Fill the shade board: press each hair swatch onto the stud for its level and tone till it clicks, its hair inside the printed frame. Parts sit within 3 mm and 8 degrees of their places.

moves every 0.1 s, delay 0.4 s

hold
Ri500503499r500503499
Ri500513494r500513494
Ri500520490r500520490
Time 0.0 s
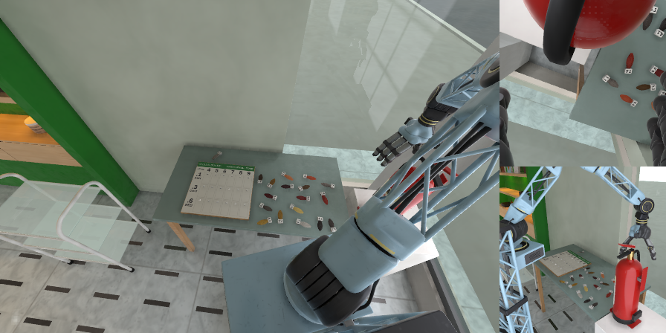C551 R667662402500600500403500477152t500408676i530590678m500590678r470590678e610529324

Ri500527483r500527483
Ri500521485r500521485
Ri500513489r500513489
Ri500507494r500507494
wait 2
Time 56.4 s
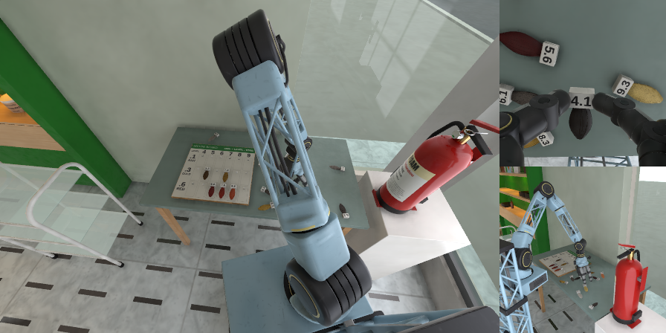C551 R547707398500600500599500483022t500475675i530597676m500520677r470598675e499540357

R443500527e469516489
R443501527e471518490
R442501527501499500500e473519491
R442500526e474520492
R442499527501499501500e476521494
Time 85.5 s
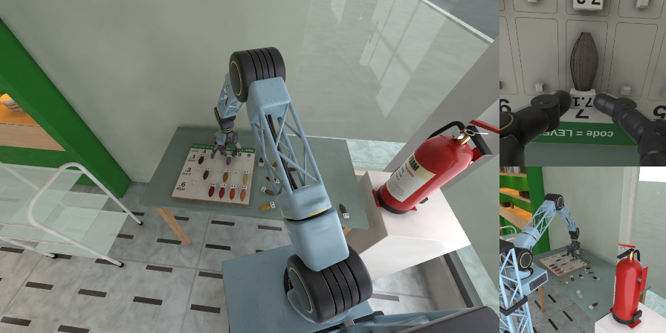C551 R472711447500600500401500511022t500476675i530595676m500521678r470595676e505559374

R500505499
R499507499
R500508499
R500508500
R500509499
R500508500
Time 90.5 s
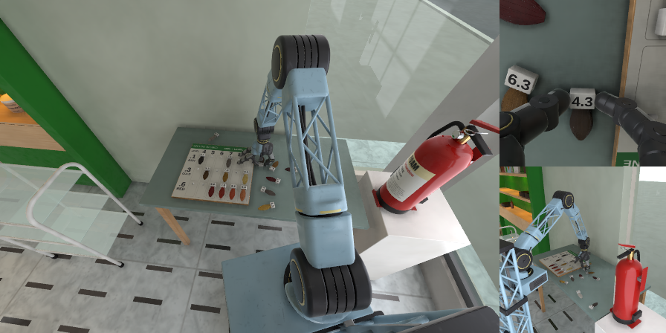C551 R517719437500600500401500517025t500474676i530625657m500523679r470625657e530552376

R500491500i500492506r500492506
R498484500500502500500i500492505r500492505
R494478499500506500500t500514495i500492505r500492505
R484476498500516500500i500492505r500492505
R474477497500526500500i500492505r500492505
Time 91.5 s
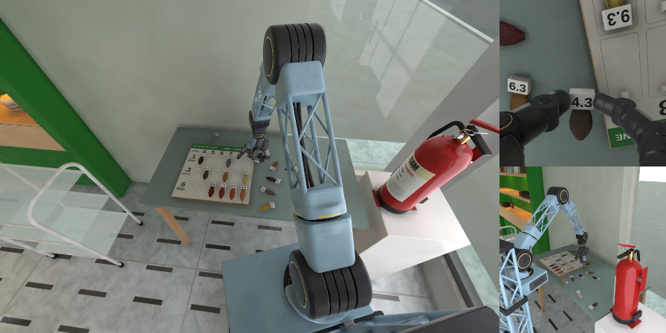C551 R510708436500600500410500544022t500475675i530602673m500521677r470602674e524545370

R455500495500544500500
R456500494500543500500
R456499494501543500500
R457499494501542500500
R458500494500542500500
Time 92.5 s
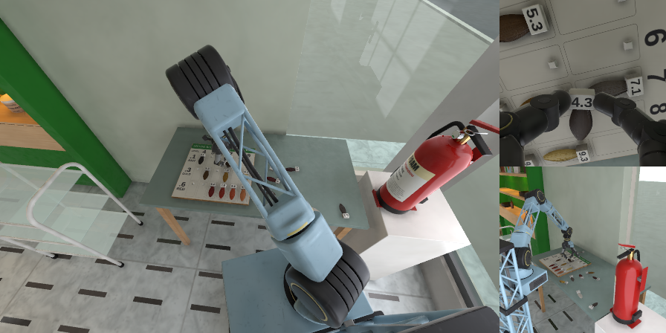C551 R463706430500600500547500588022t500475675i530595676m500521677r470599675e476552352

R461505496501540500500
R461507496500539500500
R467508497500533500500
R476509498501524500500
R487507499501513501500
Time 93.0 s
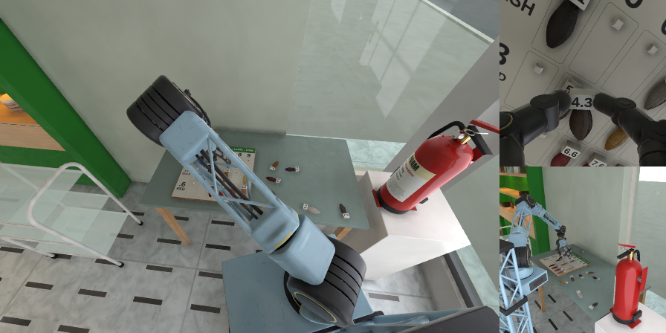C551 R441707428500600500594500533022t500475675i530595676m500521677r470599675e457562341

R495505500500505501500
hold
hold
hold
R500502500
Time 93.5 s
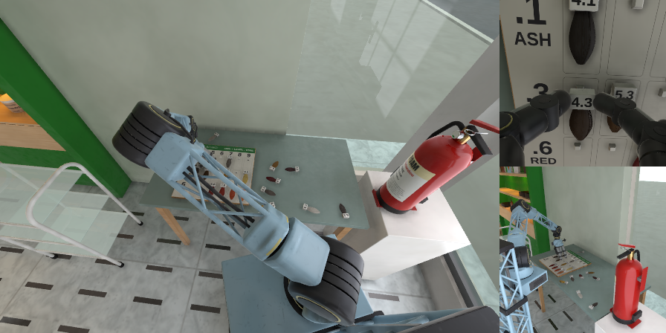C551 R428711426500600500599500488022t500475675i530595676m500521677r470599675e447573335

R499504500
R499506500
R499507500
R500508500
R500508501
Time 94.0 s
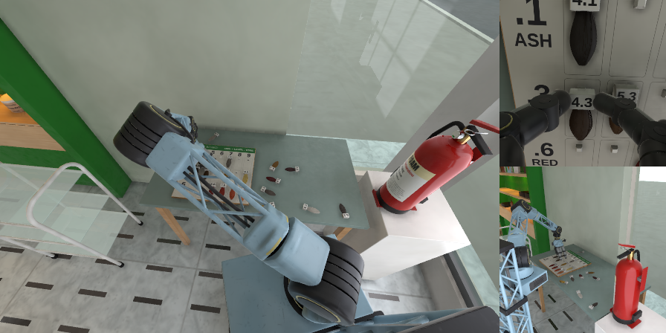C551 R428712426500600500599500488022t500475675i530595676m500521677r470599675e446574335

R500507501
R500506501
hold
R500504500
hold
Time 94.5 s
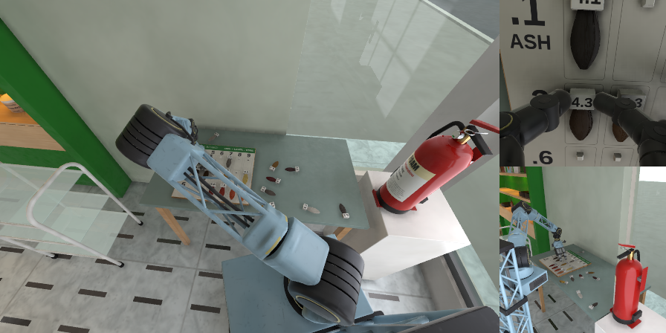C551 R428716427500600500599500488022t500476675i530595676m500521677r470599675e446576336

hold
R500502500t500507498m500489497
R500501500t500501500m500499500
Rt500499500m500501500
hold
R501501500t500499500
Rt500498500m500501500
Rt500497500
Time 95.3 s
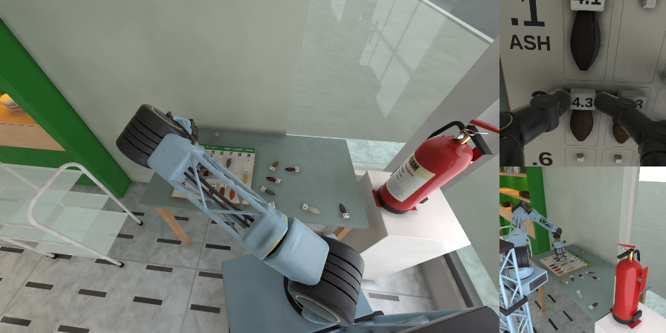C551 R428716427500600500599500488024t500475675i530595676m500523678r470599675e446576336

R500498499m500502500
R500494499e498499496
R503488499
R508483499500498500500t500499500i500507497m500503500r500506497
R521481497500493500500t500497500i500518490m500504500r500514491
R536483495500488500500i500520488r500517488
R549488492500484500500t500497500i500516489r500515489
R558494490499482499500i500513490m500501500r500512491
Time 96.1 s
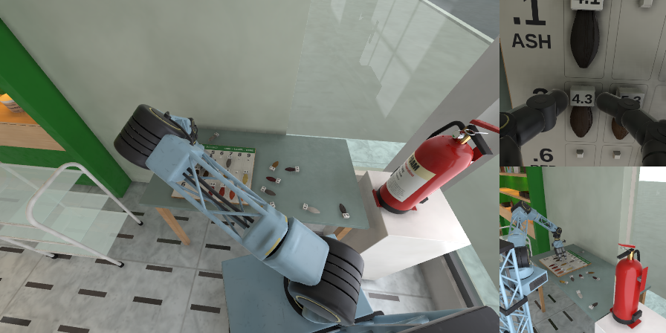C551 R428713426500600500599500488030t500472675i530595676m500525678r470599675e446575335

R561497489499481499500i500509493r500508494e528472511
R562499489499480500500i500506495r500504496e530474513
R563498489500480500500e534474515
R563498489500481499500r500503497
R562499489500481499500r500503497
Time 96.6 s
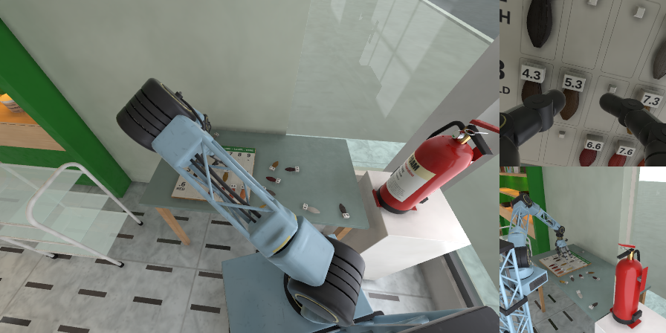C551 R448706423500600501599500511037t500469675i530618662m500529678r470620661e456560337

R562500490499480499500r500503497
R564500489499480500500r500503497
R565500487499480500500r500503497
R563501487500480500500r500503497
R561501488500480500500
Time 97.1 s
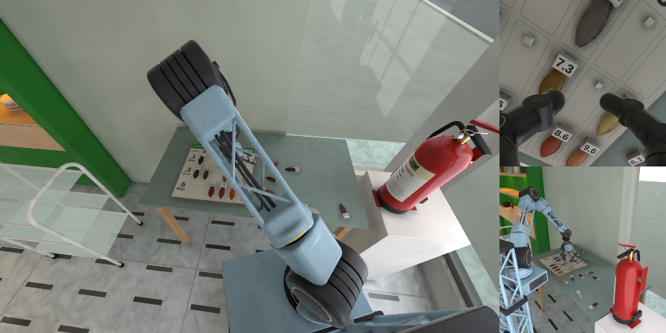C551 R480706418500600501589500545037t500468675i530624657m500529678r470621661e474546345

R560502489500481499500r500507494
R559502490500482499500
R552502491499484500500r500507493
R544502493499487500500r500503497e534497509
R529502495500491500500r500502498
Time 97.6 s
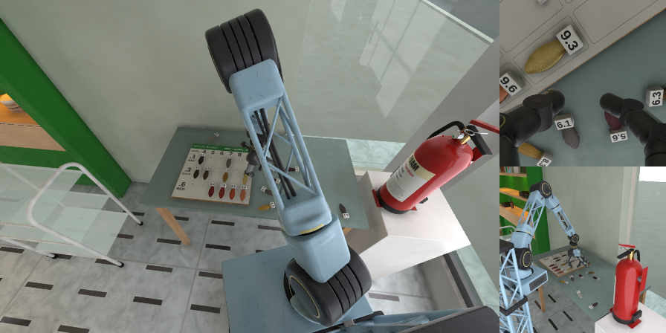C551 R513706411499600501566500575038t500468675i530624657m500529678r470617663e500537354

R515502498500495500500r500503498
R506501499r500504496
Rr500502498
hold
hold
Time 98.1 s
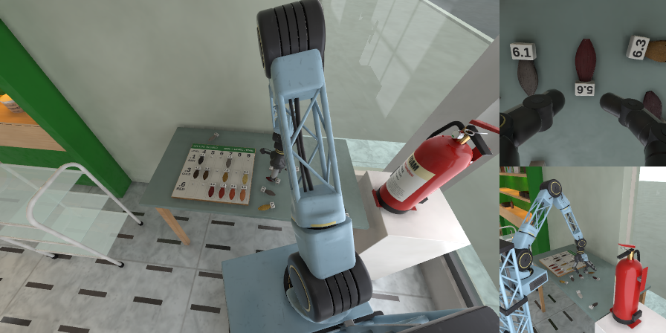C551 R538708407499600500544500590038t500468675i530624657m500529678r470622659e521534359

R500505500
R500510500
R501516500
R502519501
R501520501
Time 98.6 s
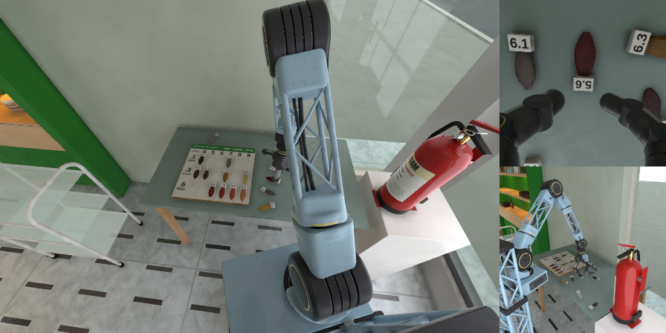C551 R539708407499600500542500591038t500468675i530624657m500529678r470625656e522534360

R500518501m500499500
R500512500t500504500m500496500
R499507500t500507500m500492500
Rt500503500m500500501
R500501500t500503500i500499502m500494499r500498502
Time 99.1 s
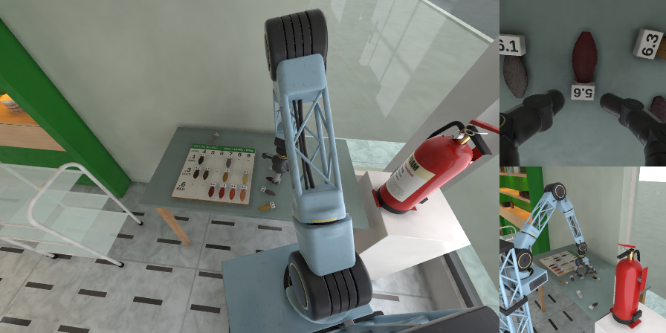C551 R540716407500600500543500591038t500468675i530624657m500529678r470625657e524540365

Rt500500501i500501500m500499500r500499500
Rt500503501m500495500
Rt500501500m500498500r500501499
Rt500506498i500497502m500489496r500498502
R500500500t500511496i500493506m500482493r500495505
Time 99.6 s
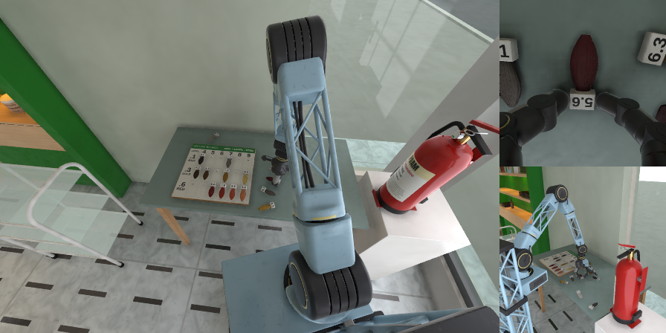C551 R539720407500600500542500591028t500473675i530625657m500524678r470625657e525543368

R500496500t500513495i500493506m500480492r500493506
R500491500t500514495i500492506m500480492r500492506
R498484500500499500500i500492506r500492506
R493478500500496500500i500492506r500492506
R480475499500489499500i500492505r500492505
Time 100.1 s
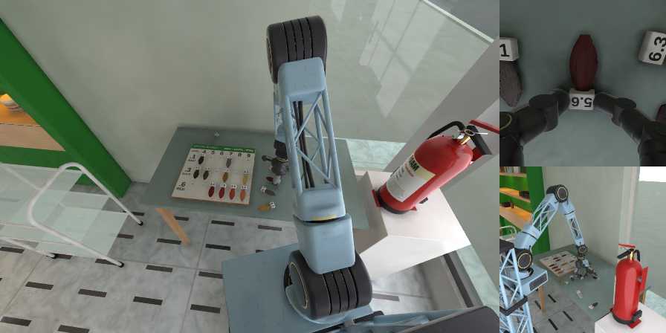C551 R539720407499600500542500591023t500474675i530621660m500521677r470622659e525543368

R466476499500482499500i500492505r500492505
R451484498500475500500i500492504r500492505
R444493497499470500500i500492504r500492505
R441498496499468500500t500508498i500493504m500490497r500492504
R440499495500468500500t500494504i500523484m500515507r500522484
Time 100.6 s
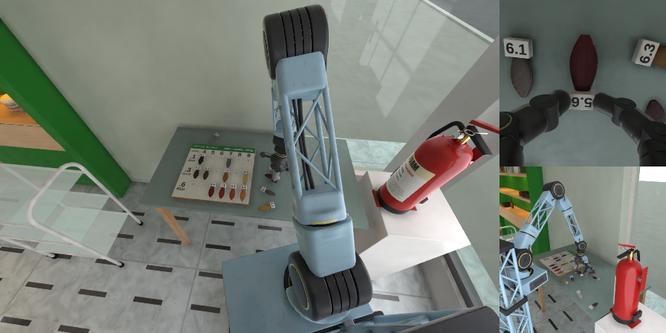C551 R536711407500600501536500593022t500475675i530609669m500521677r470610668e521536361

R516500501500508500500t500493504i500520487r500523484
Ri500516489m500513505
Ri500508493r500507494
hold
hold
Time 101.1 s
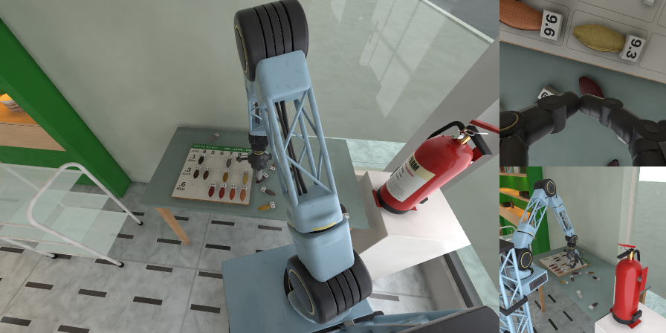C551 R508706406500600500484500599000t500484673i530605671m500507673r470604672e509533354

R503500502500498500500t500497500m500503500
R504500504500493500500t500494500i500503497m500506500
R502500508500485500500t500491500i500503497m500509500
R504500512500478500500t500492500i500503497m500508500
R508501515500473500500t500494500i500503497
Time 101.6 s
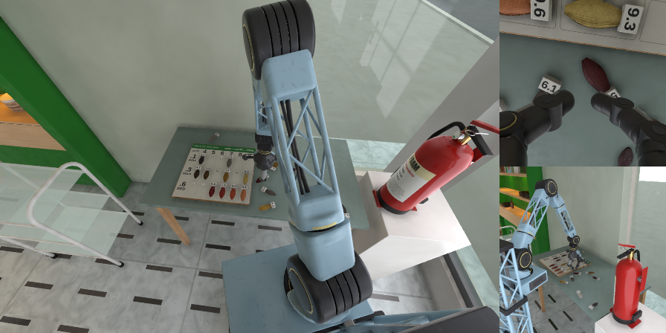C551 R518706406500600500502500600017t500479676i530620661m500519678r470624657e514533356

R508502516500470500500i500503497
R506503514500473500500i500503497
R505503512500478500500i500503497
R503502508500486500500
R502501504501493500500i500505496
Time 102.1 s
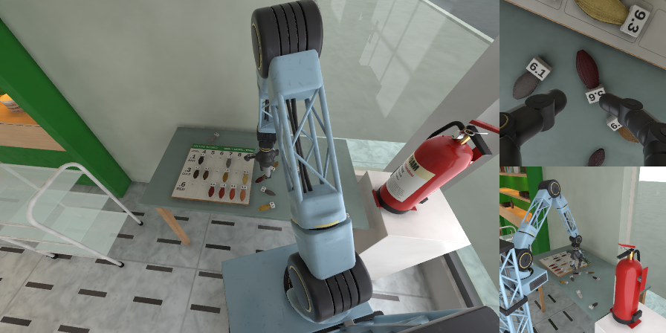C551 R519707411500600500472500596036t500470676i530618663m500529678r470624657e518534359

Ri500506495
R500500500500499500500
Ri500505496
Ri500505496
Ri500505496
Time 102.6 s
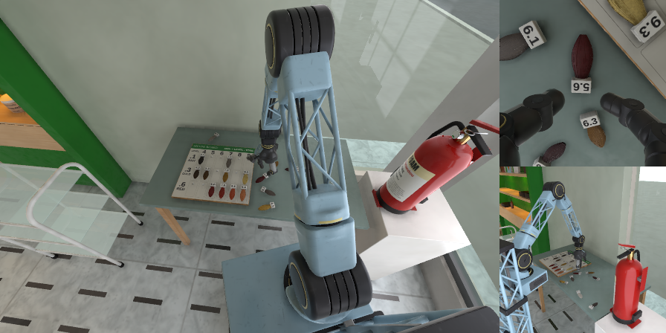C551 R522708416500600500441500581038t500468676i530616665m500530678r470624657e524537362

R501504500i500503497
R501509500
R502516500
R502520500
R501520499
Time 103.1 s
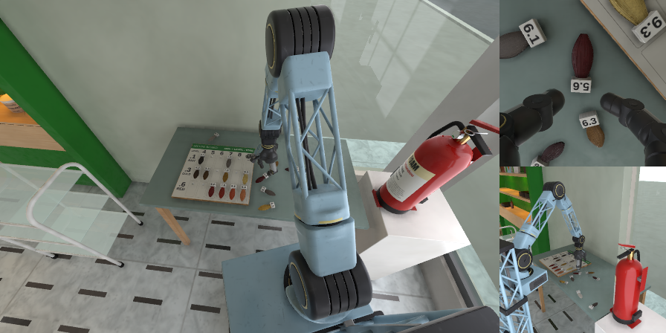C551 R522708417500600500441500580038t500468676i530623659m500530678r470624657e524537362

R500517499t500502500m500498500
R500512500t500505500m500495500
R501507500
R501503500t500505500m500495500
Rt500505500m500495500
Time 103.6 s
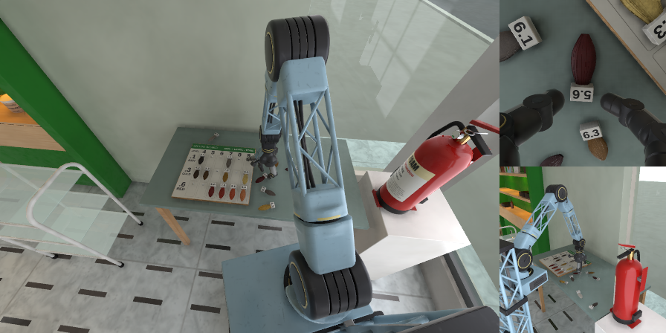C551 R522716416500600499441501580038t500468676i530624657m500530678r470624657e525542367

Rt500505500m500495500
Rt500501500m500499500
Rt500505498i500498502m500492497r500498502
Rt500510496i500493506m500484494r500494505
Rt500514495i500493506m500478491r500493506
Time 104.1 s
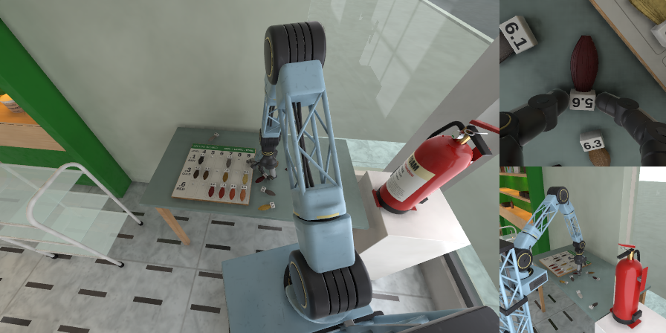C551 R523720417500600500441500580027t500474676i530624657m500524678r470624657e525545370

R500496500i500492506r500492506
R500491500i500492506r500492506
R498484500t500514495i500492506m500479492r500492506
R493478499500498500500i500492505r500492505
R480475497500495500500i500492505r500492505e489483482
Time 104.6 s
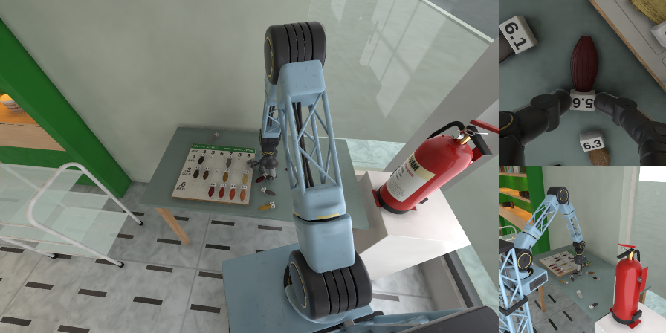C551 R523720416500600500441500580023t500476675i530619662m500522678r470619661e525545370

R467477494500491500500i500492505r500492505e481485481
R455485491500488500500i500492505r500492505e475490484
R448493490500485500500r500492504e473496488
R444497489499484500500e471500490
R442499487499484500500
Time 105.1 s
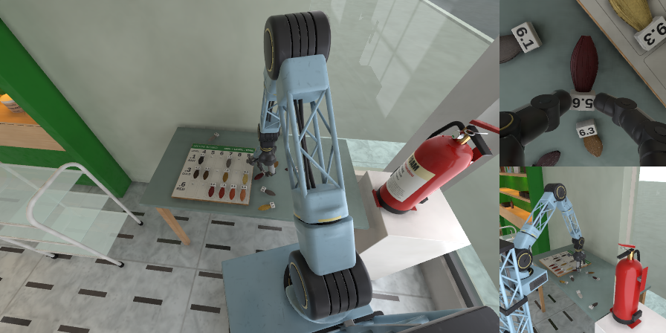C551 R519711416500600500438500578022t500476675i530607670m500522677r470607670e523538364

R442500486500484500500r500497501
R442500486500484501500
R442498487500484501500
R443498488500484500500
R442501488500484500500
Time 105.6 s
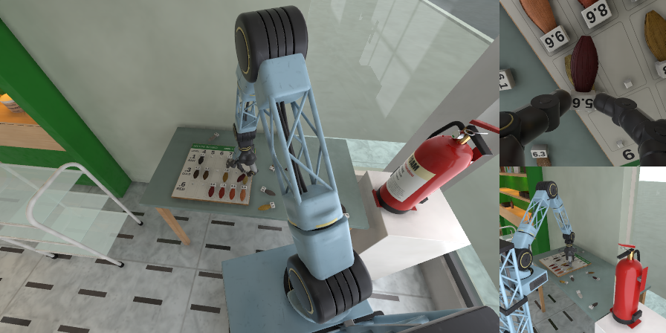C551 R492706411500600500420501560022t500476675i530599675m500522677r470597675e509536357

R442504489500484501500
R444506491500485501500
R448507491500486501500
R461509493500489500500
R475508496501493500500
